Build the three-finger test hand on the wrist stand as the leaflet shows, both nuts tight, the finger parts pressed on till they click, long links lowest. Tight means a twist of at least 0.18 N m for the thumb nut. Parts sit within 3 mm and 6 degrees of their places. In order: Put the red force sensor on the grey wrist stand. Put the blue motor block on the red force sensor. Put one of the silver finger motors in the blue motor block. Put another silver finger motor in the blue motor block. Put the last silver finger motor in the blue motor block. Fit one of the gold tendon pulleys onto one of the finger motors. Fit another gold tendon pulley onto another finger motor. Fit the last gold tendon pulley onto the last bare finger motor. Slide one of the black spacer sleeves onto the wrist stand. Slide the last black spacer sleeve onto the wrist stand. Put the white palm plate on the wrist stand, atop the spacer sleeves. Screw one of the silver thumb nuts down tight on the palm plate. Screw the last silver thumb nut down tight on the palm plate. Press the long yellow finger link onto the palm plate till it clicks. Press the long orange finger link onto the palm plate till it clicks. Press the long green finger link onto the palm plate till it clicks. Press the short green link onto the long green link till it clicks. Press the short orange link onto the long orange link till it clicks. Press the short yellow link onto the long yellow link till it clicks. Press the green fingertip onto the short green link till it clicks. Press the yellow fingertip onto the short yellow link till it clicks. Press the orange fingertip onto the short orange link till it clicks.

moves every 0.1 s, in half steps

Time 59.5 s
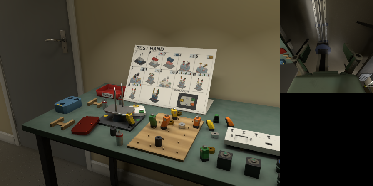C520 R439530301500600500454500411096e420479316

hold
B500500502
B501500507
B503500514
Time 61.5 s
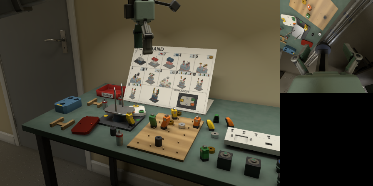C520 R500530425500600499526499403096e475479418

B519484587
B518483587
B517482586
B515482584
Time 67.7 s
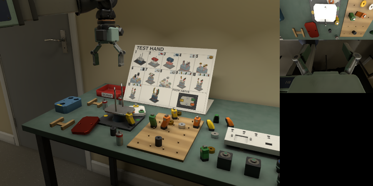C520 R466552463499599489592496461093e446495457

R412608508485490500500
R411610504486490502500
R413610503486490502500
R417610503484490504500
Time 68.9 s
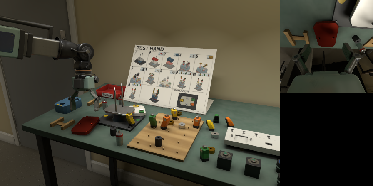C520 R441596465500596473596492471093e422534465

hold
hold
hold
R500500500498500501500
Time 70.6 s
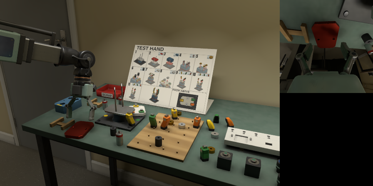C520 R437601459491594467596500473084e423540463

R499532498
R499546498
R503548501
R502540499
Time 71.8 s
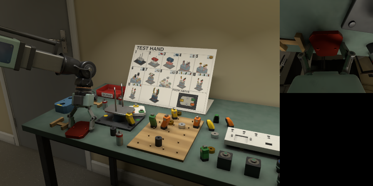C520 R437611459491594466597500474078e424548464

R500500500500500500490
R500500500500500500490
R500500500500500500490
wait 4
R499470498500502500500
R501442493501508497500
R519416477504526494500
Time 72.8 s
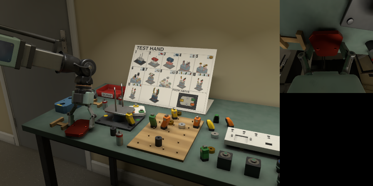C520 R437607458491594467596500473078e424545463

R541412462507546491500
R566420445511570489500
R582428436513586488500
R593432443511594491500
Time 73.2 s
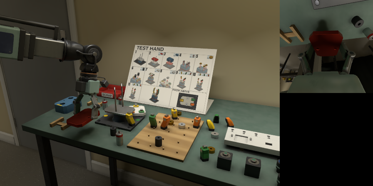C520 R447593451486596477581497441078e433532452

R601432457509598494500
R607434476508598499500
R612436493505602502500
R618436508505604507500
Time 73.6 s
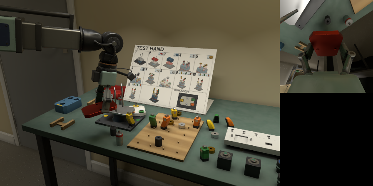C520 R465581445479597493534500406078e453523441

R621434522503608512500
R618434534502606516500
R607436541501600519500
R577452536500572515500
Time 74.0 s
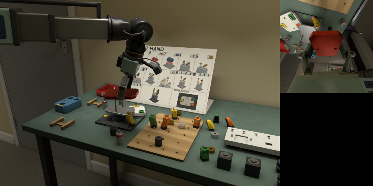C520 R485570449471595510472501404078e476515437

R545470525500542511500
R518486512500518504500
hold
hold
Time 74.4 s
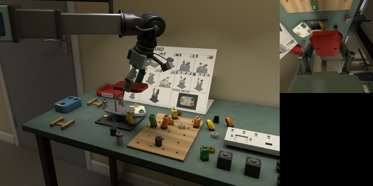C520 R491567453469594515454500411078e483512438

hold
R482500529
R465500557500498500500
R453500580
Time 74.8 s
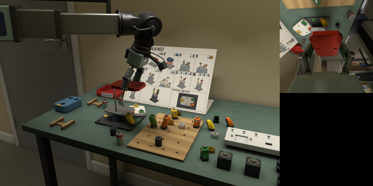C520 R487567458469594515455499411078e481512441

R451500582
R452502578
R452506573
R464510556
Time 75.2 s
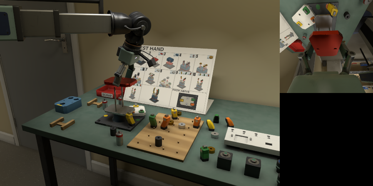C520 R479567472469594515455499411078e474512453

R478514535
R491514515
R496514506
R500514500
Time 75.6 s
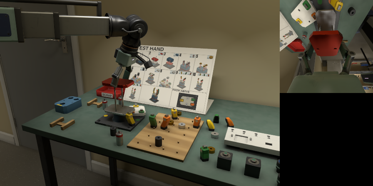C520 R477570475469594515455500411078e471515457

R502514499
hold
hold
R501500502500498500500
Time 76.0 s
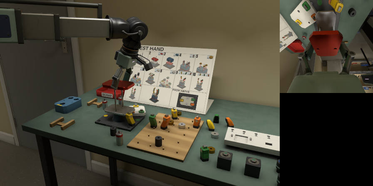C520 R477572475469594515455500411078e471516456

hold
hold
hold
R500516500
R502534499
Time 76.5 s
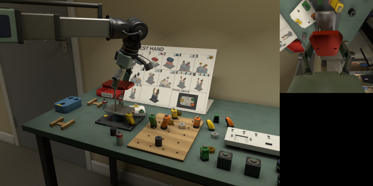C520 R477572475469594515456499410078e471517457

R500554500
R500566500
R498574501
R498576501
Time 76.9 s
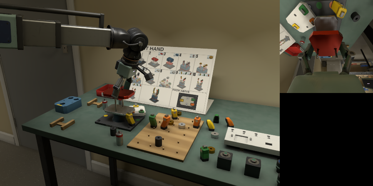C520 R477583475469594515456500410078e471526457

R498572501
R499568503
R501550502
R500534500
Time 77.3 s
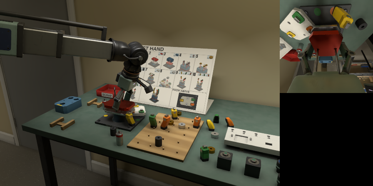C520 R477595475469594515456500410078e472536457

R498516501
hold
hold
hold
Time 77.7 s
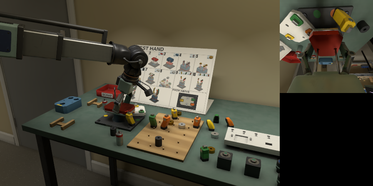C520 R477597475469594515456500410078e472538457

R500500500500500500514
R500500500500500500512
R500500500
hold
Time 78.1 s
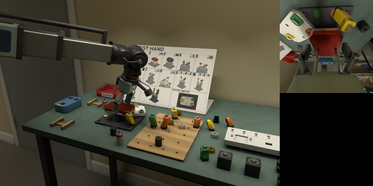C520 R477597475469594515456500410090e472538457

hold
hold
R498454501502498499500
R497410499501492497500
R497370497501478493500
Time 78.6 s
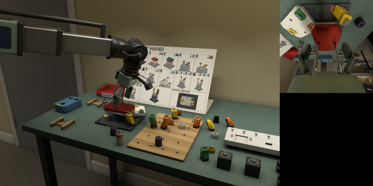C520 R477588475470594515458501409090e471532457

R495360498504462490503
R491370504504452488500
R482386509504450488500
R467418520504448488500
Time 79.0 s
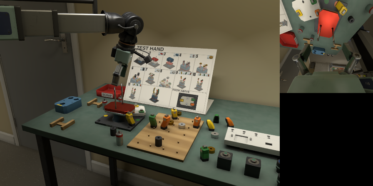C520 R475566475474596509483505402093e468512459

R452448530502448488500
R431482543502446488500
R412510553503444490500
R396532564501442491500
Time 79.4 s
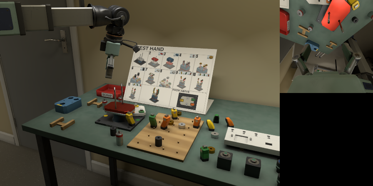C520 R463563483478598503516506401093e456507467

R390546569501442491500
R387558572499442492500
R388566569500444494500
R385570568500444494500
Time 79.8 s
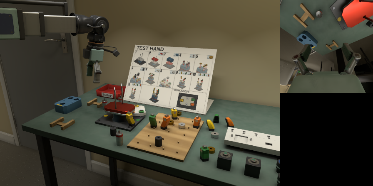C520 R444573495483598495549504413093e436514480

R384572565498446496500
R379570562498446496500
R380568560497446497500
R387562557497446499500
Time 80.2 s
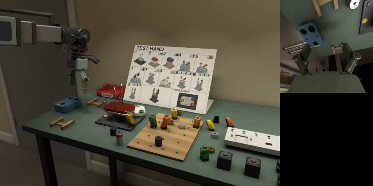C520 R423585506489599489574501433093e416524492

R401554553496450500500
R428540540498464501500
R452526526
R477512512
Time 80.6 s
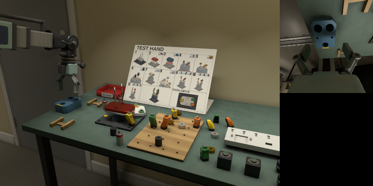C520 R411592513491599485586500449093e403531500

R489506505501498502500
hold
R500500500
R500500500500500500500
hold
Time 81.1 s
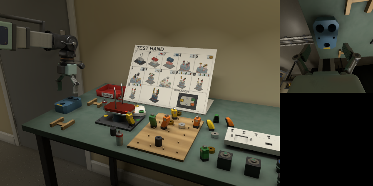C520 R410593513491599485586500450093e402531500

R502510499
R504528500
R504548500
R504560500
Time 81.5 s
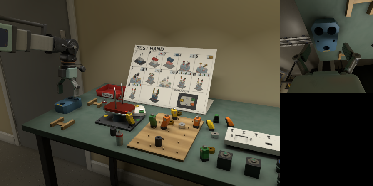C520 R411598513491598485586500450093e402535501

R502556499
R502542499
R500526500
hold
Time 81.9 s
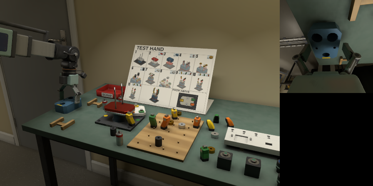C520 R411605513491598485586500450093e403541501

R500504500
hold
R500500500497500499460
R500500500497500499460
R500500500500500500460
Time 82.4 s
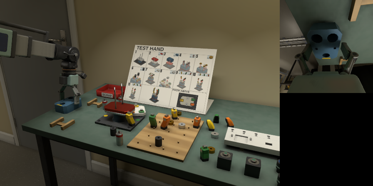C520 R411605513491598484586500450079e403542501

R500500500500500500460
R502500499500500500490
R500500500500500500490
R500500500500500500490
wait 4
R503468501500502500500
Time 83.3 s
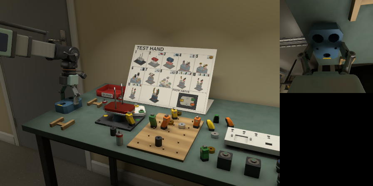C520 R411605513491598484586500450078e403542501

R506436500500504500500
R525408488502516499500
R547398472503530497500
R576402458503544497500
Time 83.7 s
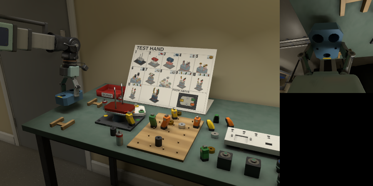C520 R414592511491599486582500443078e406531499

R597406447503554497500
R610412442503562497500
R618414439503564497500
R615418438501564497500
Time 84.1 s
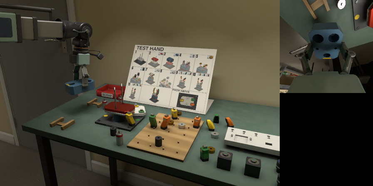C520 R432577502489599492558500418078e421518488

R612424435501564497500
R611434433499564498500
R614442430500564500500
R617448431501562502500
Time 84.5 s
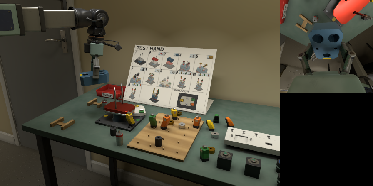C520 R452565490487599497523500403078e439508477

R619454432501562502500
R621464436501562502500
R623474437499562503500
R624478434500562504500
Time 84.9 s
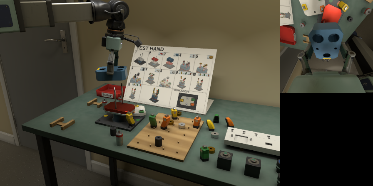C520 R472558479485599503486501401078e458502465

R619480432500558504500
R592500445500546504500
R561522464499530503500
R532530483499516503500
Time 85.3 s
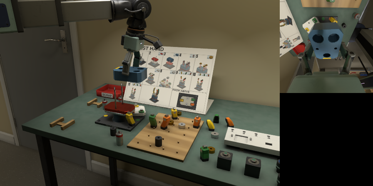C520 R489558469484598508458500409078e475502456

R517524493500508500500
hold
hold
hold
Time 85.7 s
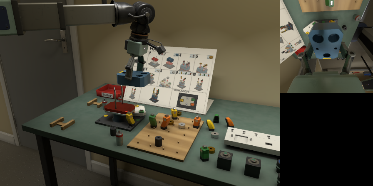C520 R492561468484598508455500411078e477505455

hold
R468502511
R436504524
R414504533
R417504534
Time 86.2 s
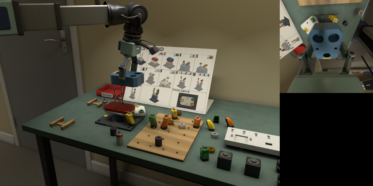C520 R483562471484598508455500411078e469506457

R441512526
R464518519
R484518509
R495514504
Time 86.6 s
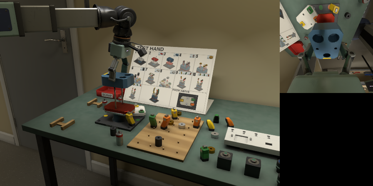C520 R475564475484598508455500411078e461508460

R498512501
R498512501
R497510499
R497506499
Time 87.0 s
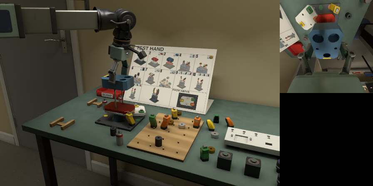C520 R475567475484598508455500411078e461510460

hold
hold
R498518501
R500538500
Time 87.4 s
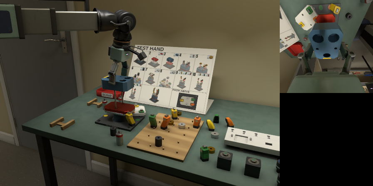C520 R475568475485598508455500411078e461510460

R501562502
R501576502
R501584502
R498582501
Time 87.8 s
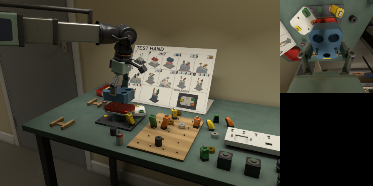C520 R476581475484598508455500411078e462521460

R498564501
R500542500
R500520500
hold
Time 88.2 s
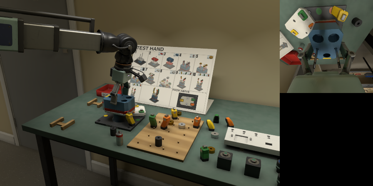C520 R476588475484598508455500411078e462528460

hold
R500502500
R498502501500500500514
R498502501500500500512
hold
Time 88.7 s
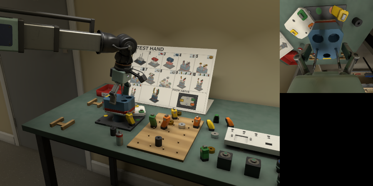C520 R475589475484598508455500411092e462528460

hold
hold
hold
R502458499499496498500
R500416500501492497500
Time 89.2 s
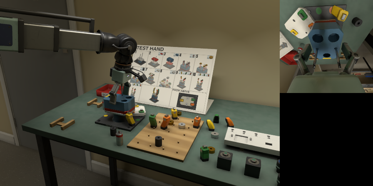C520 R475587475484598508455500411090e462527460

R498380501501478493500
R493378505501464491500
R483406522500454489500
R472444544499450487500
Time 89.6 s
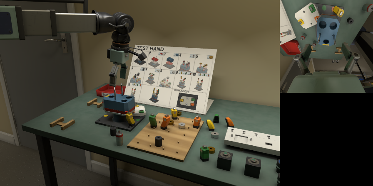C520 R475568476488599506471502404090e459510462

R457492569501448487500
R444528590499444487460
R436554602499444487460
R434566604497446488460
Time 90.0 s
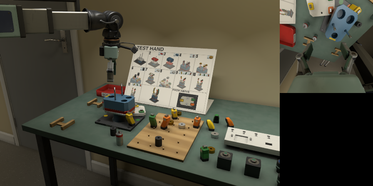C520 R466570490494600502503503400073e448512475

R441574593498454490465
R449582577497462493500
R465584551498474494500
R478580531500484496500
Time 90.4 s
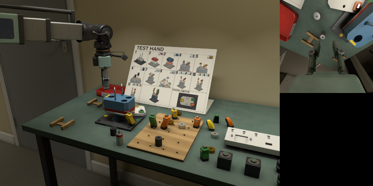C520 R457583504499600499528500404039e438523488

R489564515501492497500
R493546509
R498524505
R499510503
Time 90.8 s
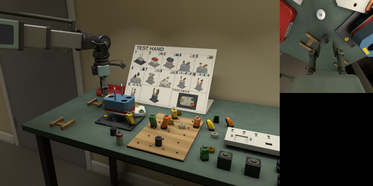C520 R455592507501600500531500405039e437531490

hold
hold
R498522501
R496544502501498502500
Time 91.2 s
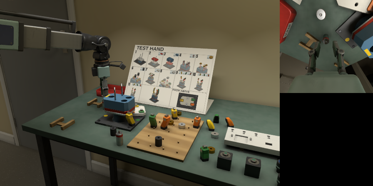C520 R455594507500600500531500405039e437532490

R496552502
R499542503
R498524501
hold
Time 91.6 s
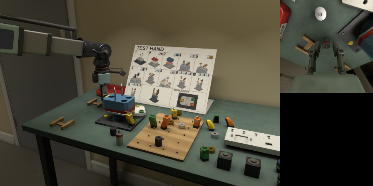C520 R455601507500600500532500405039e437538490

hold
R500500500500500500461
hold
hold
hold
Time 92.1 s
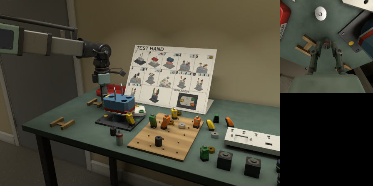C520 R455601507500600500532500405023e437538490

hold
hold
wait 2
R500468500
R499432498
